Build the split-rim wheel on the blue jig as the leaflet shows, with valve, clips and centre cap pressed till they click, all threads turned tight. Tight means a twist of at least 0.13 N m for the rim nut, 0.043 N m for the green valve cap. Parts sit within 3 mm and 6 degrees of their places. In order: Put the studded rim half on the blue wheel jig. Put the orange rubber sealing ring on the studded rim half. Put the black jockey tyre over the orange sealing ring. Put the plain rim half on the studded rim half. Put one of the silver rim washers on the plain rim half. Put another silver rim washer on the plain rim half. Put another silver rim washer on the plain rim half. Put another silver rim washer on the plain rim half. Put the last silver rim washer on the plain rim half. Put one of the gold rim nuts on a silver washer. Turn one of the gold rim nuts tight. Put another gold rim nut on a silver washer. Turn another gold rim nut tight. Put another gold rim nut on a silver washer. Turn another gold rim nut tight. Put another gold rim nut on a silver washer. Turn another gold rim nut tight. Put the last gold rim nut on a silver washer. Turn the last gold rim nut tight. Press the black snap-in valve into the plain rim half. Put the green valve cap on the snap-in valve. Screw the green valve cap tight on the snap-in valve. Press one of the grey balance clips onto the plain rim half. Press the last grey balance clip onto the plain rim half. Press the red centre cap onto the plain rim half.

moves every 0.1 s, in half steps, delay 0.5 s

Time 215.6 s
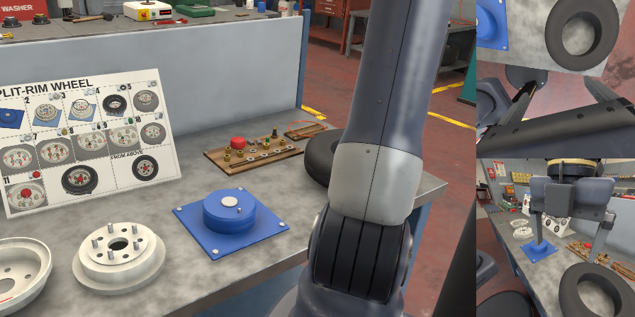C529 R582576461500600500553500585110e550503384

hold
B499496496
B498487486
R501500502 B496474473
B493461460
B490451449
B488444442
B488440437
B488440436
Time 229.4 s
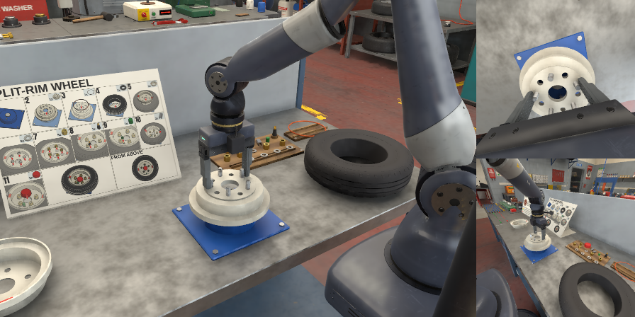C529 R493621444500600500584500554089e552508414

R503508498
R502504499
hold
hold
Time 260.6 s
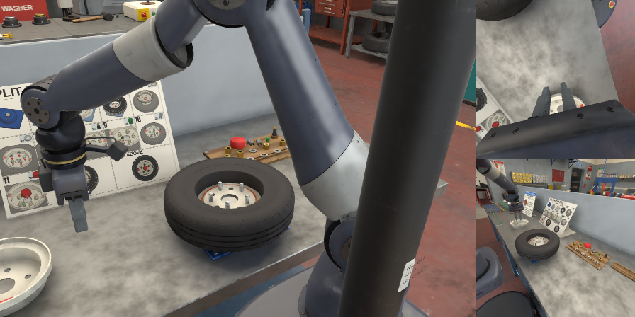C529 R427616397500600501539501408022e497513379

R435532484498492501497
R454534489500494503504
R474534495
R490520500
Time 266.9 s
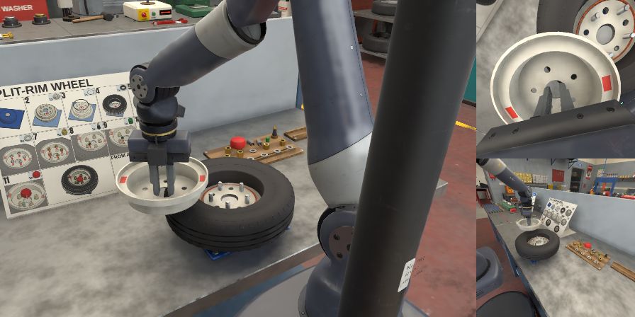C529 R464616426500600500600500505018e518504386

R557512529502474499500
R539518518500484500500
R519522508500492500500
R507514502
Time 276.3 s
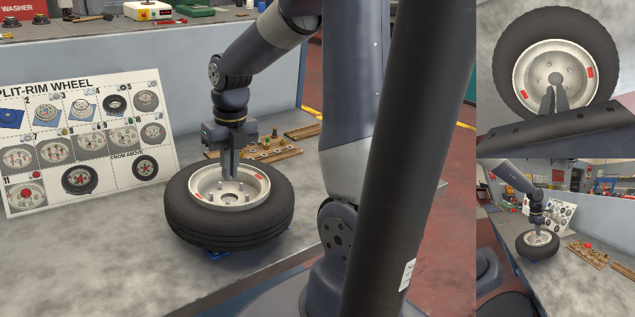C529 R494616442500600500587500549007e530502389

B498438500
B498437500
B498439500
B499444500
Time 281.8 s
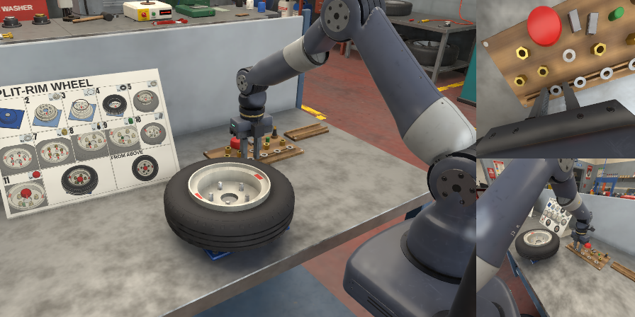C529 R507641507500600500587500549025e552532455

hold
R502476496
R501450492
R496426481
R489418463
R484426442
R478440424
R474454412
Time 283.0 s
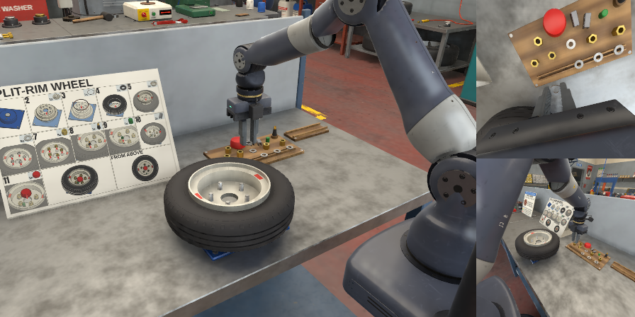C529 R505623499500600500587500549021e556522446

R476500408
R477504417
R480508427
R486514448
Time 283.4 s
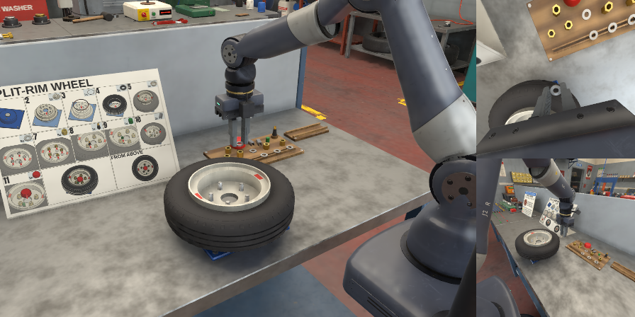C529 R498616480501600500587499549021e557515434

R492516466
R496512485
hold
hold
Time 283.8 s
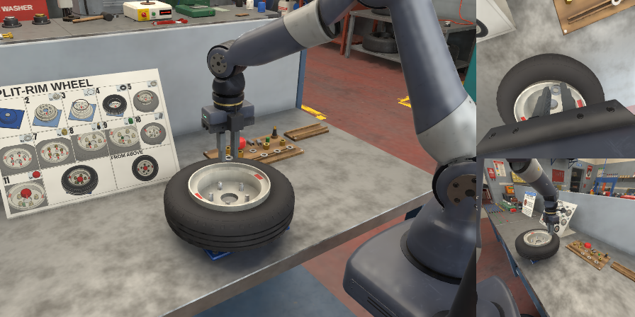C529 R492616460501600500587499549021e555513425

R503498500
hold
hold
hold
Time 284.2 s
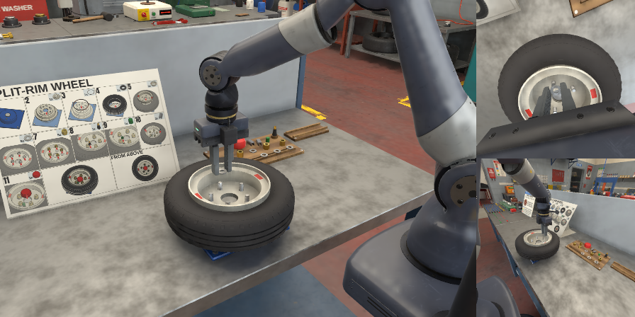C529 R489619452501600500587499549021e553513422

hold
R500508497
R496518495
R496522495
R498518497
R499510498
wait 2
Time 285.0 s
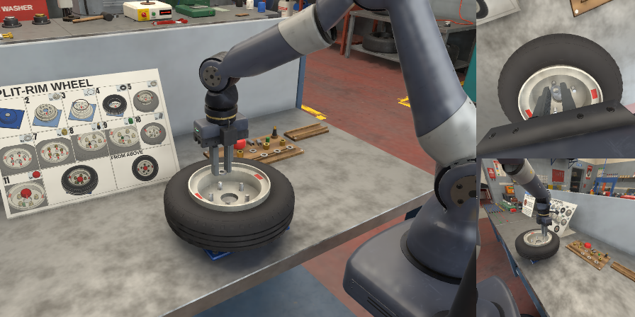C529 R489620452501600500587499549021e552514423

hold
hold
hold
hold
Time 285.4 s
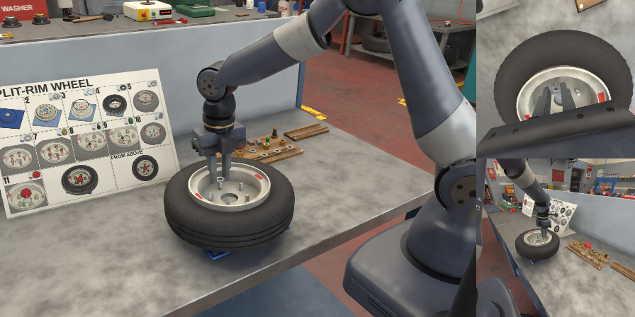C529 R488624451501600500587499549021e551515423

R504500499
R504504499
R503512498
R500520497
R502522499
R502520499
hold
R502502499
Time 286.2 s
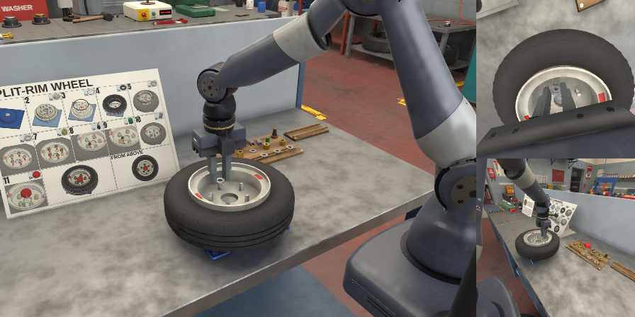C529 R488625451501600500587500549021e550515423

hold
hold
R502498499500500500515
R502498499498500501506
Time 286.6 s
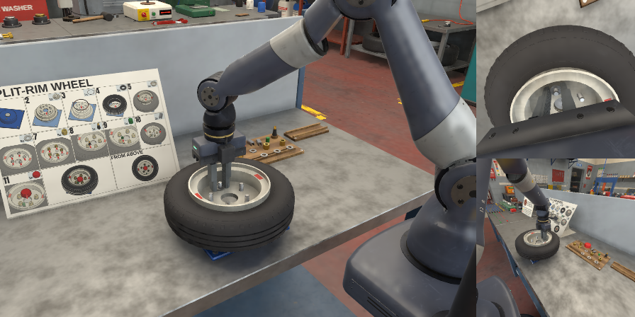C529 R488629451501600500587499549021e548517424

hold
hold
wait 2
R503470500
R505442504
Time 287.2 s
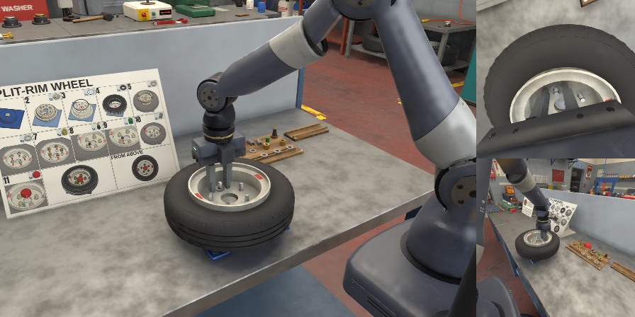C529 R488629450500600500587500549027e548517424

R509438516
R513450530
R522470559
R528488584
R533498603
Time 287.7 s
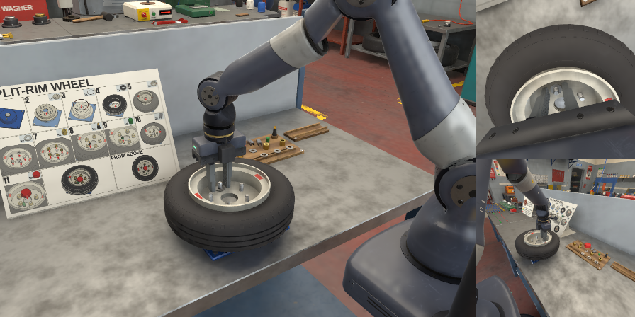C529 R488627451500600499587500549027e549516424

R530498610502500499504
R532500609
R533500603
R531504597501500502500
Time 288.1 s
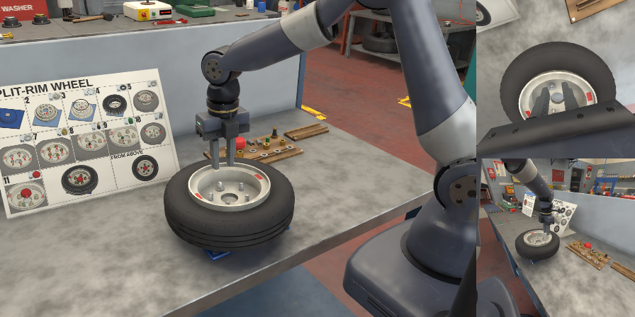C529 R491617458500600500587500549027e555513425

R530508595
R530512593
R528514587502500499503
R527522582
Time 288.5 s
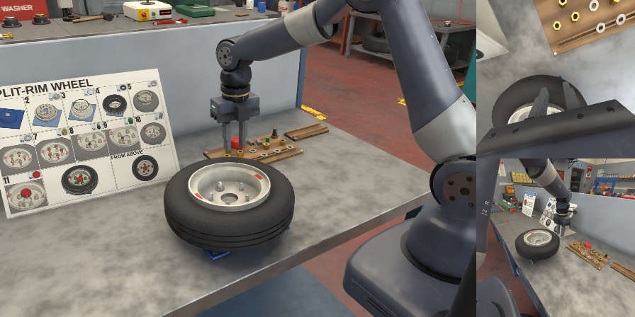C529 R497617481501600500587500549031e556516435

R526532578500500500496
R521542567
R515548556
R509546536
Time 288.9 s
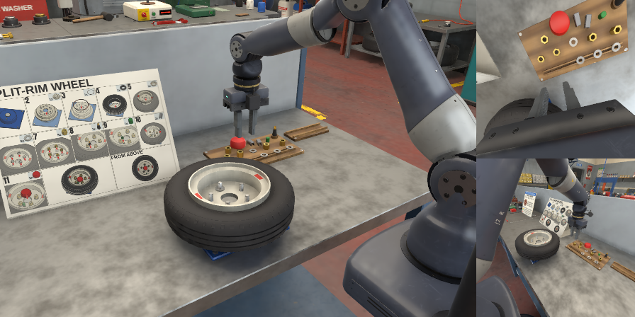C529 R504618502500600499587500549031e557522447

R506538518
R504522505
hold
hold
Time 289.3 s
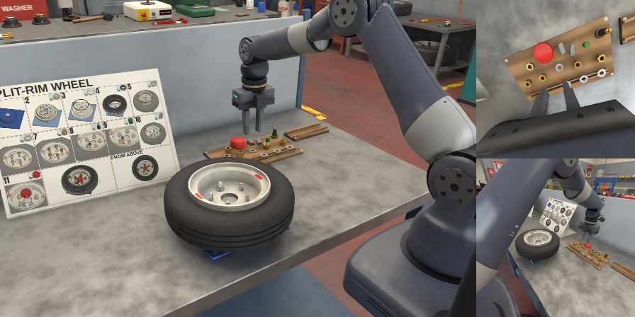C529 R509625519500600499587500549030e556532458

hold
hold
hold
hold
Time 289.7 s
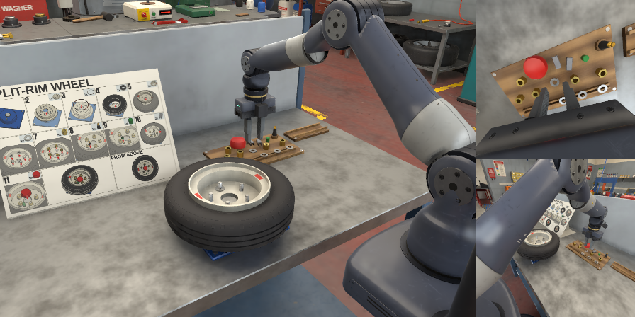C529 R510634524500600499587500549030e555538463

R500514500
R500528500
R499530498
R498524497
R499524496
R500524497
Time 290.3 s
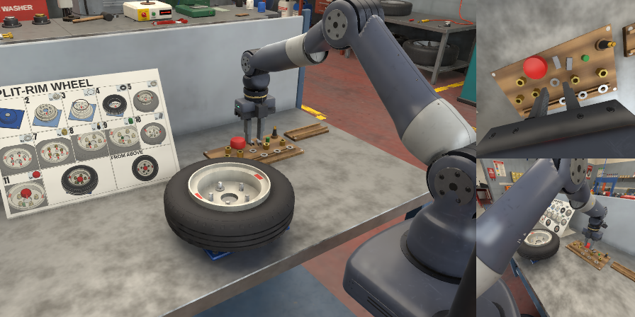C529 R510634524500600500587500549030e555537462

R502514499
hold
R503502500501500502470
hold
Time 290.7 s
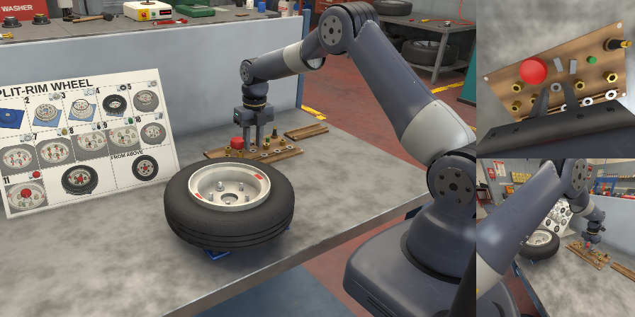C529 R510641524500600500587500549030e554541464

R502502499500500500500
hold
hold
hold
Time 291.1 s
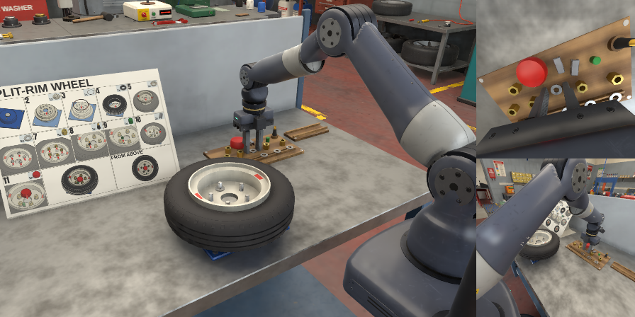C529 R510643524500600500587500549030e553542464

R499474498
R498444494
R494420479500496500500
R491416459500492500500
R487424432500490500500
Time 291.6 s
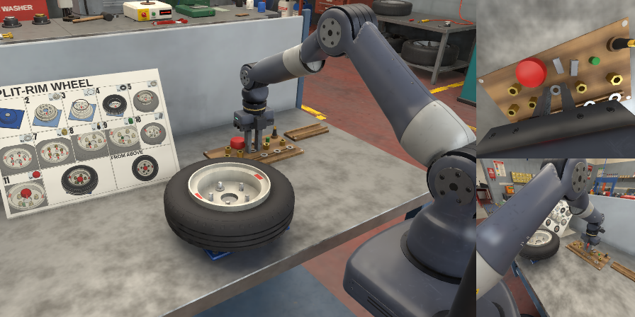C529 R510643524500600500587500549021e553542464

R481440412500488500500
R476456398500486500500
R474468392499484498500
R472480391497484500500
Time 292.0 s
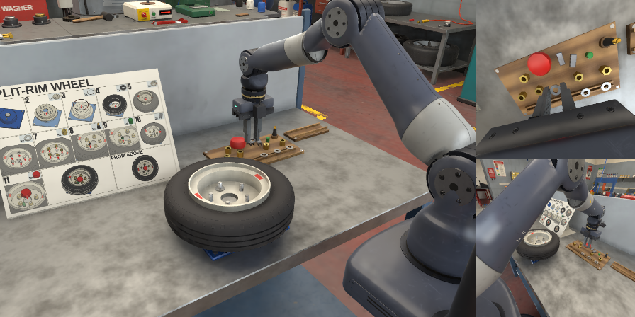C529 R508631521500600500586500551021e555536461

R470486390498484501500
R469490393498484501500
R472490393500484500500
R473494398500486500500
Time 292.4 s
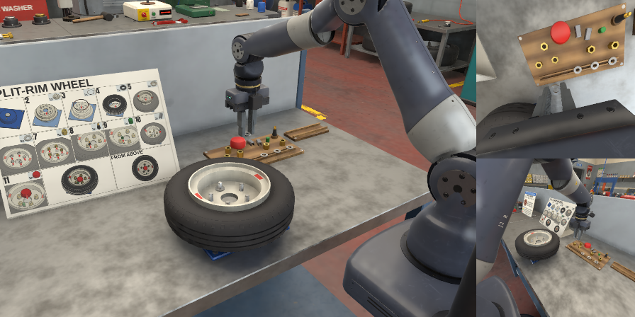C529 R503619501500600501581499559021e556523448

R471496399498486501500
R475500401497486500500
R479500403500484500500
R478504408500486500500
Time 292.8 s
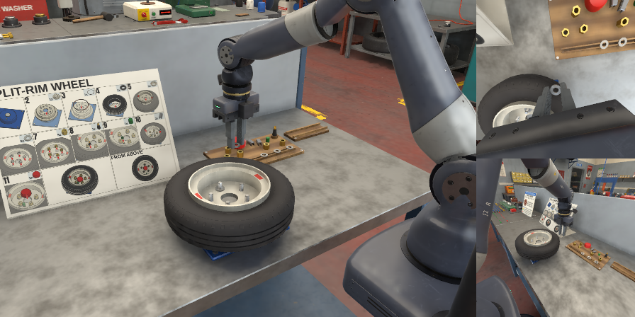C529 R495616475500600501572499569021e556515432

R479508418498488501500
R481516439498490501500
R487518460
R494512479
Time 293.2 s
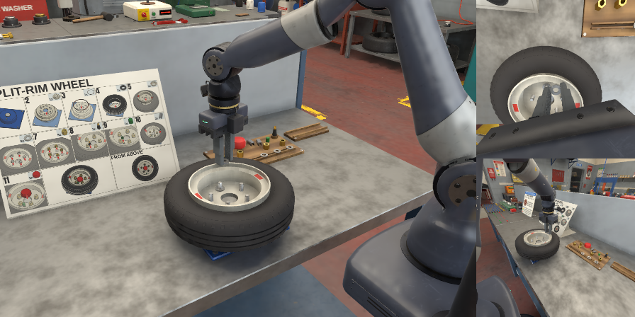C529 R490616456501600500565499576021e555513425

R501502494500498500500
R503498500
hold
hold
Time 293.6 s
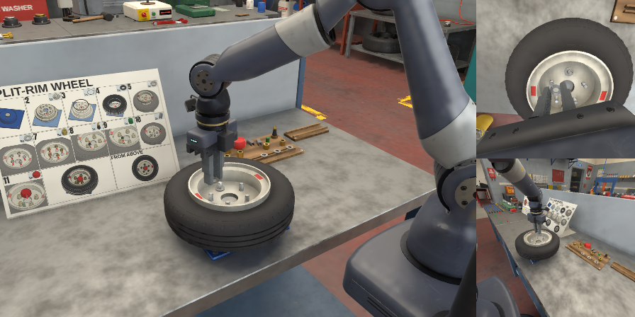C529 R485619440500600501559499581021e553512418

hold
hold
R502498503
hold
hold
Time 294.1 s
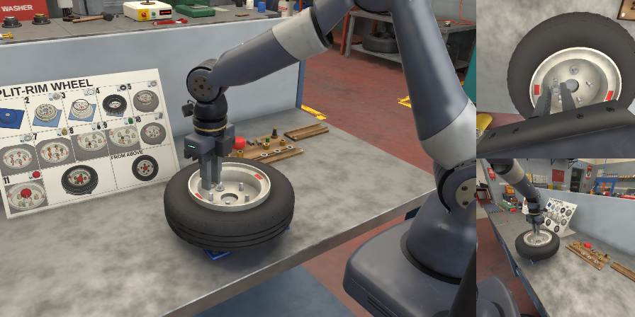C529 R484620438500600501558499582021e551513417

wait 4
R500510500
R500520500
R500522500
R501516502
R501508502
hold
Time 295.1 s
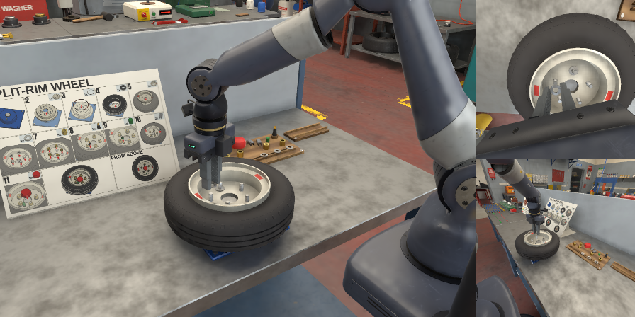C529 R484620439500600501558499582021e551513417

hold
hold
hold
hold
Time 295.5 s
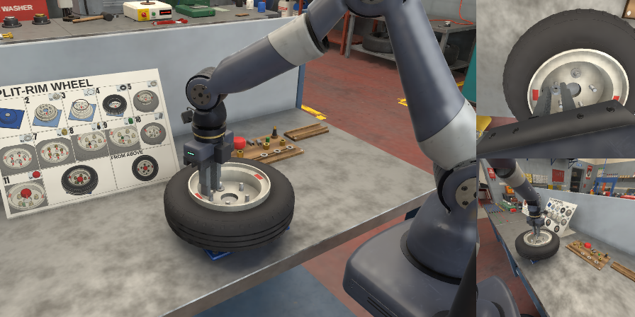C529 R484624439500600501558499582021e549515418

hold
hold
R504500502
R502510503
R502518503
R504520502
R504518502
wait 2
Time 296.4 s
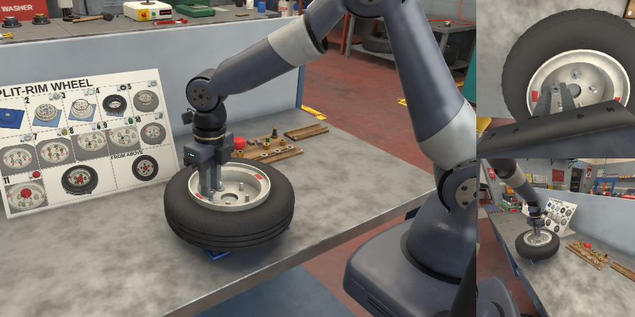C529 R484625439500600501558499582021e548515418

R503500500500500500500
hold
R501500502500500500514
R501498502500500500506
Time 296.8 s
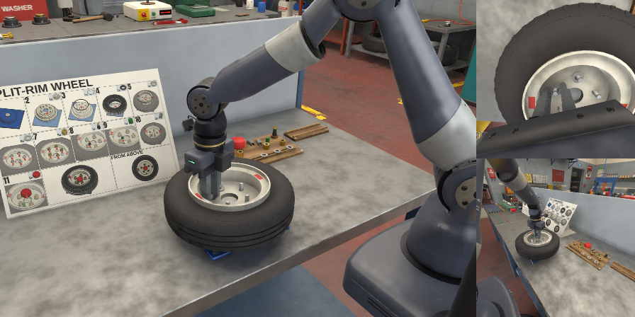C529 R484629439500600500558500582021e547516419

R503498500
hold
hold
hold
R501474502
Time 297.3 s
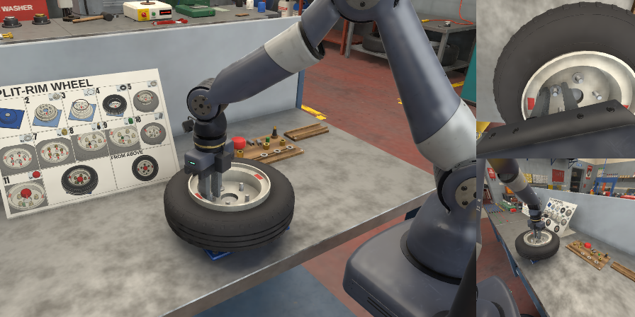C529 R484629440500600500558500582027e546517419

R504448505
R509444518
R515454536
R524468562
R536480583
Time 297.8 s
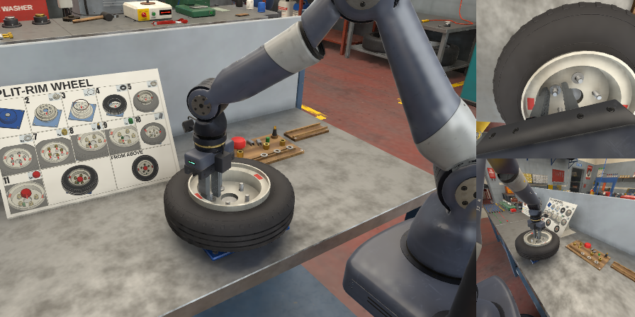C529 R484629439500600500558499582027e546517419

R543490593
R544498592500500500504
R547500592
R550500593
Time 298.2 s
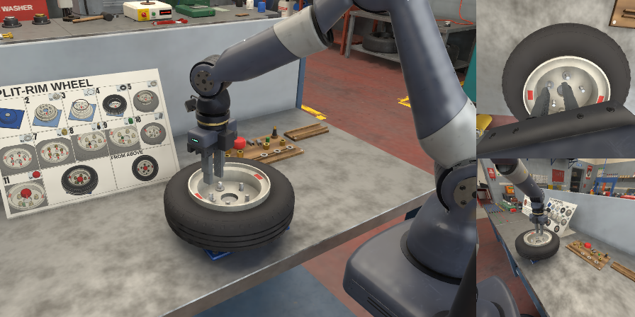C529 R486618445500600500558500582027e552513419

R548500589
R543500583
R540504580
R539506581
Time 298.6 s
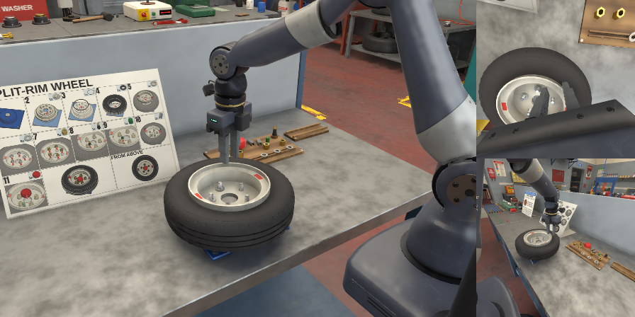C529 R495617465500600500558500582031e556513427

R536514578500500500503
R535520573
R533526570
R529532565502500499496
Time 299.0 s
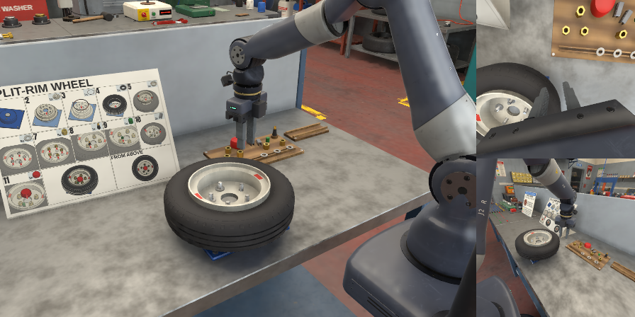C529 R504617484500600500558500582031e559514435

R525540556
R521546547
R513544528
R506536511
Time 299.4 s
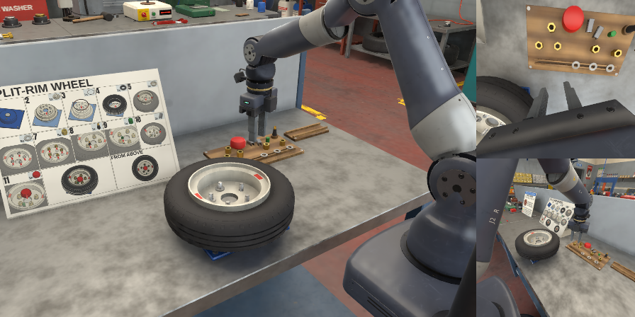C529 R512621501500600499558501582034e561519445

R501520502
hold
hold
R502498499
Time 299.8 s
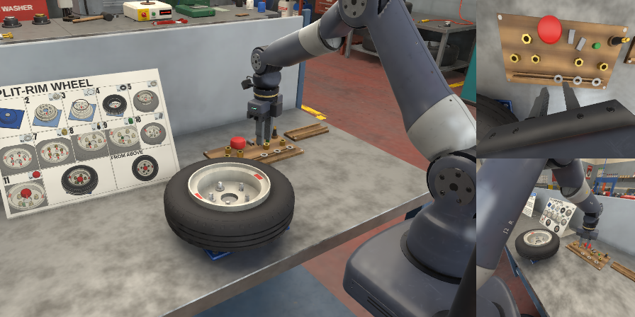C529 R517630513501600499558500582030e560526454

hold
hold
hold
R502498496
hold
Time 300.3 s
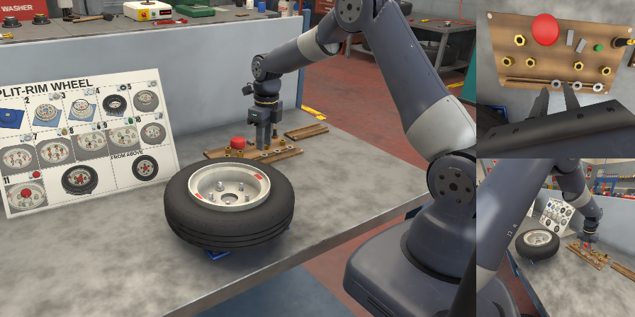C529 R517634513501600500558500582030e559528456

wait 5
R504510499
R504520499
R504522499
R503518500
R503516500
R502516499
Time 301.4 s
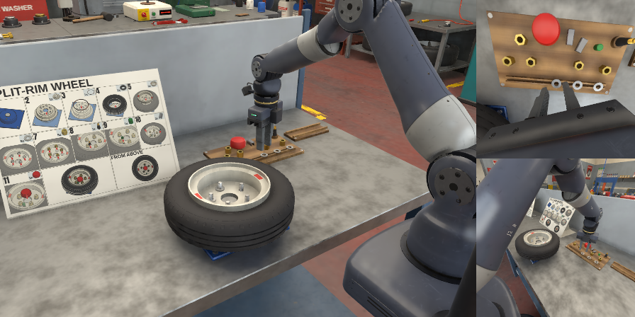C529 R517634513501600500558500582030e559528456

R502510499
hold
R502500499501500502470
hold
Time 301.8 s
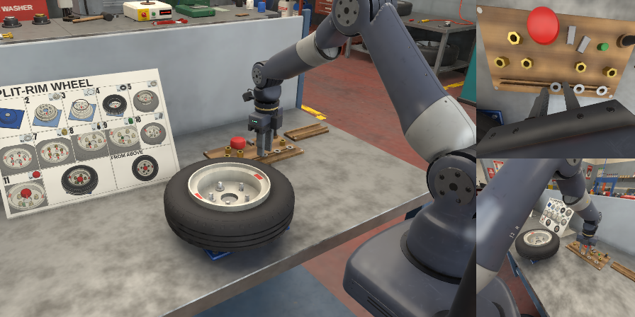C529 R518639513501600500558500582030e558530458

hold
hold
hold
hold
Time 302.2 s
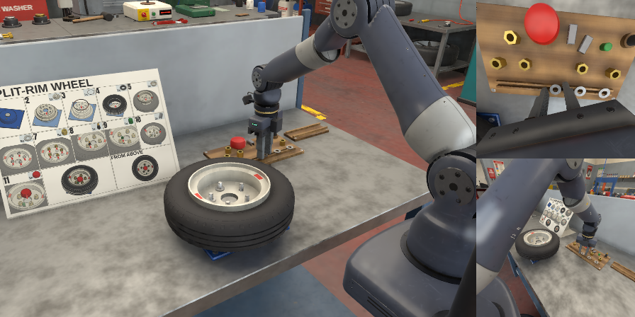C529 R518641513501600500558500582030e558531459

R500476497
R498450491
R495428474500502500500
R489422453
R483426430500504500500
R476442415
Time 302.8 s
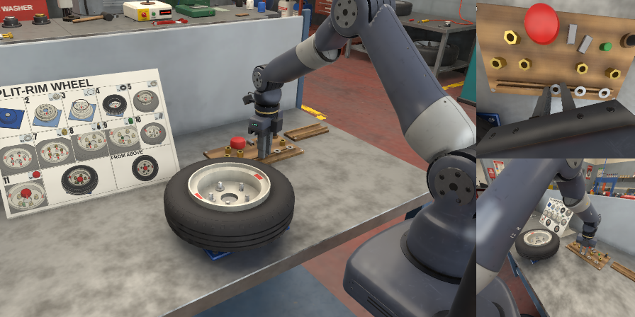C529 R518640513500600500558500582020e558531458

R474458406500504500500
R474472402497506500500
R473480398497506500500
R473486398500504500500
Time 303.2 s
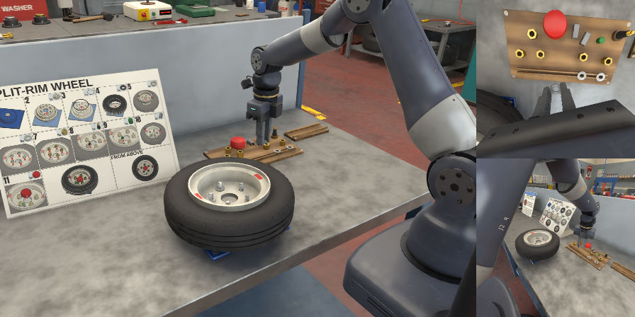C529 R516625506500600501559500581020e560523451

R474490399500504500500
R474492402498506501500
R472496403498506501500
R471500402498504501500
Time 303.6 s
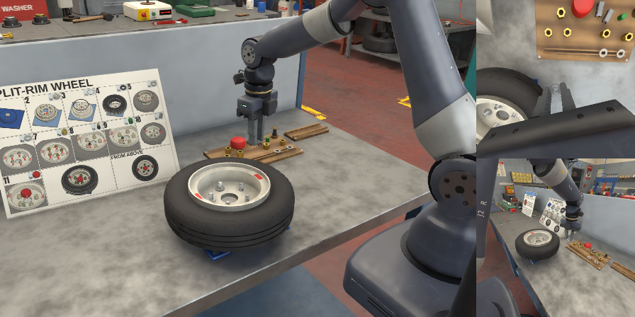C529 R509617485500600500562500579020e562514438

R473502405498504501500
R477502407498504501500
R479506413500504500500
R481510419500504500500
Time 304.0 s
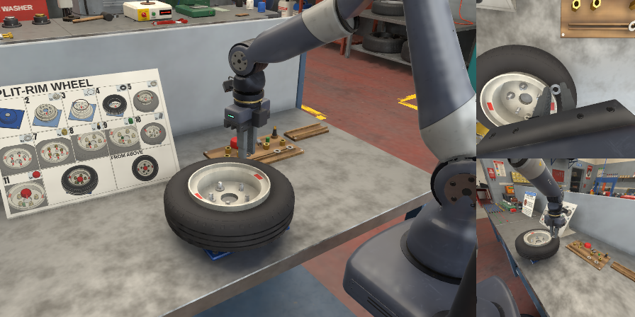C529 R502615461500600501565499576020e562509424

R485514441
R491516462498502501500
R498510481
R501502494
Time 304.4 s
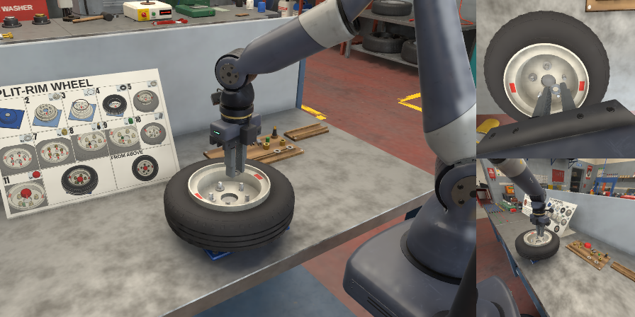C529 R497616443500600500567500574020e561508418

hold
hold
hold
hold
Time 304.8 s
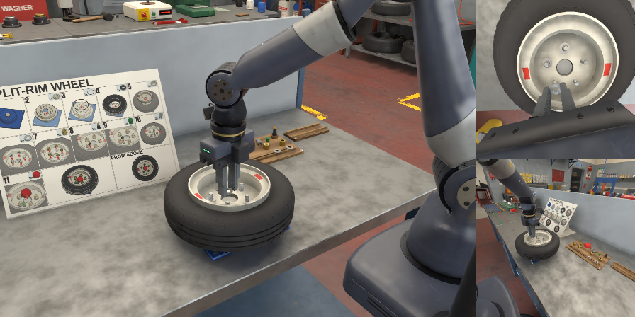C529 R493619431500600500569500573020e558508413

hold
R502498503
hold
hold
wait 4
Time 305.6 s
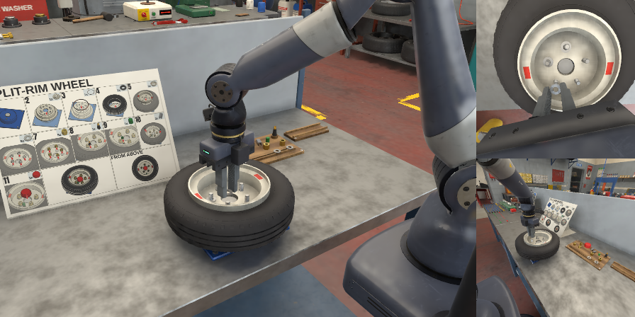C529 R493619431500600500569500573020e558508413

R503510500
R503518500
R503520500
R504518499
R504510499
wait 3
